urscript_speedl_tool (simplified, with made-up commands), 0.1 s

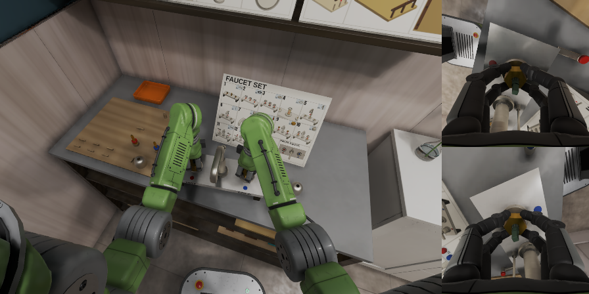R 99 700 374, 0 100 0, -52 0 -85, 14, tips 19 -15 146, 18 16 146, -18 15 146, -18 -15 146. L -100 700 415, 0 100 0, -9 0 100, 13, tips 19 15 146, 18 -15 146, -18 -15 146, -18 16 146. Base. Head 6 55. Camera 1602, 0 82 57, 100 0 0

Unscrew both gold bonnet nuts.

right: speedl(in_tool([0.000, 0.000, 0.000, -0.01, -0.01, -2.11]), a=5)
right: rq_move(254)
right: set_thumb([0.000, 0.000, 0.000])
right: set_index([0.000, 0.000, 0.000])
right: set_middle([0.000, 0.000, 0.000])
right: set_ring([0.000, 0.000, 0.000])
left: speedl(in_tool([0.000, 0.000, 0.000, 0.01, 0.00, -1.87]), a=5)
left: rq_move(255)
left: set_thumb([0.000, 0.000, 0.000])
left: set_index([0.000, 0.000, 0.000])
left: set_middle([0.000, 0.000, 0.000])
left: set_ring([0.000, 0.000, 0.000])
set_base([0.000, 0.000, 0.00])
set_head([0.00, 0.00])
